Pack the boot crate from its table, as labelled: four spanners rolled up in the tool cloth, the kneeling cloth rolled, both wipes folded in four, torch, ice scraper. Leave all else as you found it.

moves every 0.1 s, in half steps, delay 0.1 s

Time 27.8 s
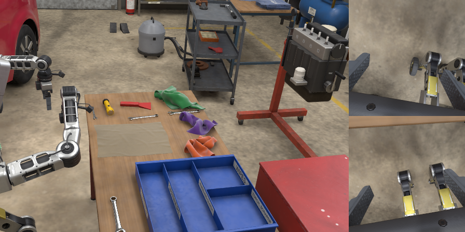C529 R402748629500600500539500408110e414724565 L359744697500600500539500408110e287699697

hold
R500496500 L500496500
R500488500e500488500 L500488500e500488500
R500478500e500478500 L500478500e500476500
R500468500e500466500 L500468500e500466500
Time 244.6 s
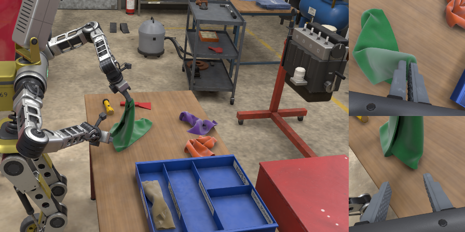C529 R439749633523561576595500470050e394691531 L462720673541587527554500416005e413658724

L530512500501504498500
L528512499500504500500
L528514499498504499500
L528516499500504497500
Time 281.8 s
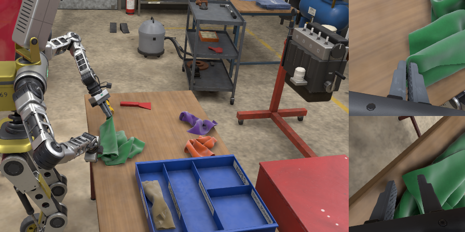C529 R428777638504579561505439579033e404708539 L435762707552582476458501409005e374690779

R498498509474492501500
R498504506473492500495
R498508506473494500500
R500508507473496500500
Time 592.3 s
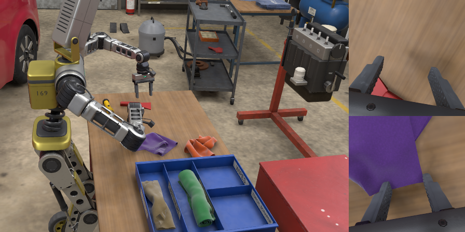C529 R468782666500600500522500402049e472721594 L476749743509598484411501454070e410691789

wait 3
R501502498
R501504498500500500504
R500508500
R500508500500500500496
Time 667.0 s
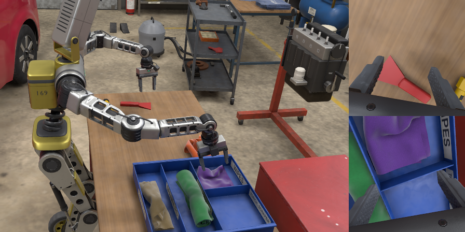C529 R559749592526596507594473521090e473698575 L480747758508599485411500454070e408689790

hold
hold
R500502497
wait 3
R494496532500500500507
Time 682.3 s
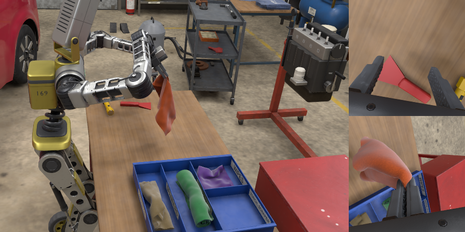C529 R503685669555582513580443518003e477661593 L480747758508599485411500454070e408689790

hold
hold
hold
hold
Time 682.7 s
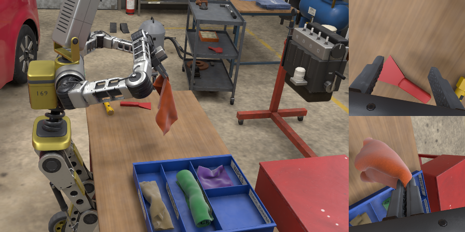C529 R503685669555582513580443518003e477661593 L480747758508599485411500454070e408689790

hold
hold
hold
hold
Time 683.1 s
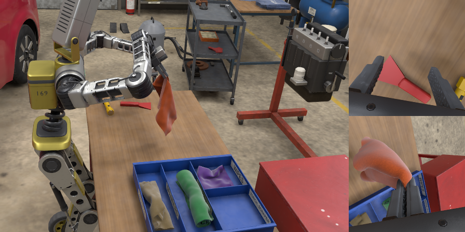C529 R503685669555582513580443518003e477661593 L480747758508599485411500454070e408689790

hold
hold
hold
hold
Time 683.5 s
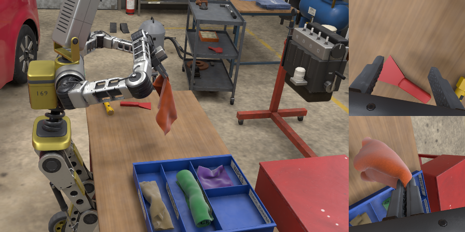C529 R503685669555582513580443518003e477661593 L480747758508599485411500454070e408689790

hold
hold
hold
hold
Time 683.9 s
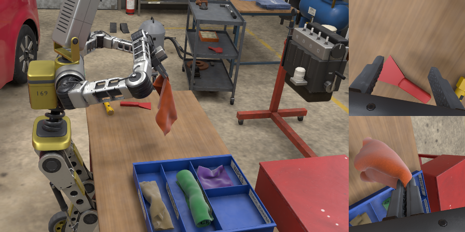C529 R503685669555582513580443518003e477661593 L480747758508599485411500454070e408689790

hold
L499474482492498494500
L497448463483496490503
L498436456479496487500
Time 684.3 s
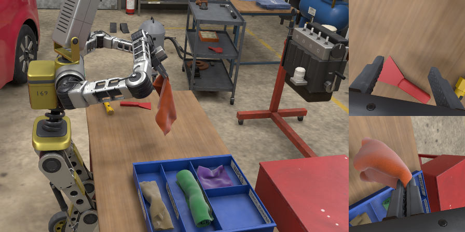C529 R503685669555582513580443518003e477661593 L480746757509598483412500453070e407689790

L500438456479498487495
L500440456481498489500
L496440458481498489496
L496440455478498489500
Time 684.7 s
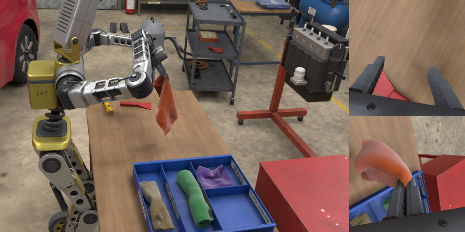C529 R503685669555582513580443518003e477661593 L480732748518593469413501451068e403687791

L496440455478498489500
L495440456479496487500
Re500500500 L496440455479496487500e483486503
L497440453479498487500
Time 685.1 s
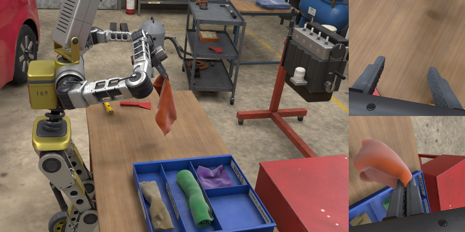C529 R503685669555582513580443518003e477661593 L479719738527586456414501449066e399686792

L499442450479498487503
L500450446479498487500
L500456443479498487494
L498458442479496487500
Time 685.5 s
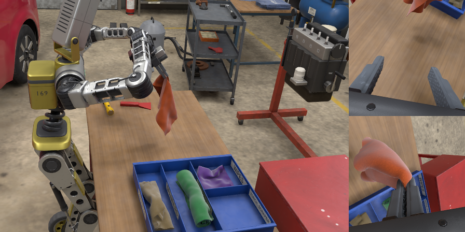C529 R503685669555582513580443518003e477661593 L478707727535575444415501447069e398684792

L498456442479496487500
L499456440479498487500
L498456439481498486500
L501456438479496485500
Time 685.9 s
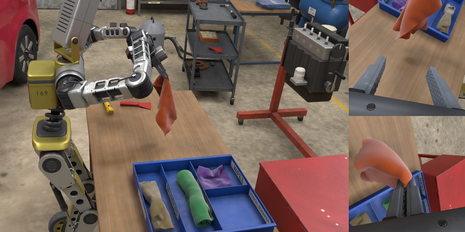C529 R503685669555582513580443518003e477661593 L478698715543563435416500445063e399684792

L502452440479496485497
L501454438479498487507e517488497
L500458443481498489500e522488494
L500472466489498492500
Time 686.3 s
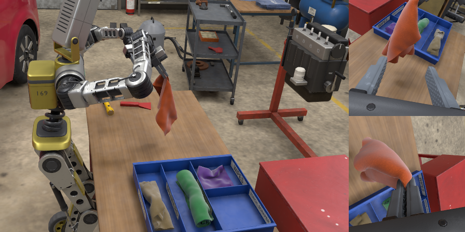C529 R503685669555582513580443518003e477661593 L477688702550548428418500443060e402683791

hold
L500498500498500499500
hold
hold
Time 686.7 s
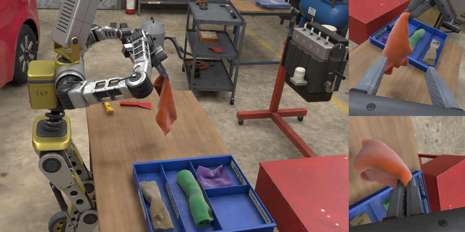C529 R503685669555582513580443518003e477661593 L477685697552542426418500442060e404682791

hold
R500500500504508501500 L503500502
R500500500509516502500 L506500505500498500500
R500502500512520501500 L508500506
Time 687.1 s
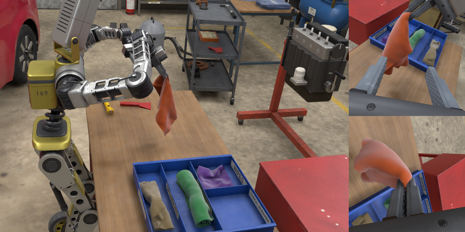C529 R503685669556582513581443514003e477661593 L478685697552542426418500442060e404682791

R498502499512520501500 L508500506500498500503
R497500500512520504500 L506500505
R497500500512520504500 L506502505500500500496
R497500500512520504500e494486501 L506500505
